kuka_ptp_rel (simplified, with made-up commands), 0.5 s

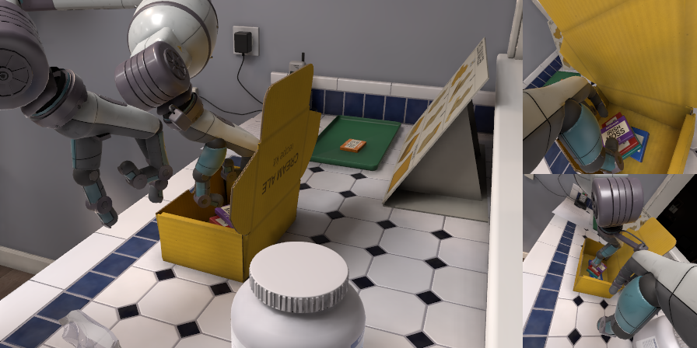R joints 96 47 -68 98 97 -63 -25, 738 -104 166, 3 8 -100, 33 94 8, 31, tips 21 22 154, 22 93 154, 9 54 93. L joints 115 30 -104 98 60 -98 125, 768 116 70, 0 0 -100, -57 -82 0, 27, tips 25 -25 134, 25 -90 136, 9 -55 80. Torso joints 488. Base. Camera 1149 -580 474, -39 82 -41, 90 43 0

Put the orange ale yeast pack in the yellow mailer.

R: PTP_REL {A1 0.12, A2 -0.12, A3 0.00, A4 -0.15, A5 0.00, A6 -0.08, A7 0.00}
L: PTP_REL {A1 5.88, A2 11.50, A3 -0.31, A4 8.08, A5 0.14, A6 3.06, A7 -9.97}
L: GRIP(35.2)
L: SET_thumb({thumb_x -3.4, thumb_y 3.4, thumb_z 5.1})
L: SET_index({index_x -2.0, index_y -3.8, index_z 6.0})
L: SET_middle({middle_x 0.0, middle_y -0.2, middle_z 7.4})
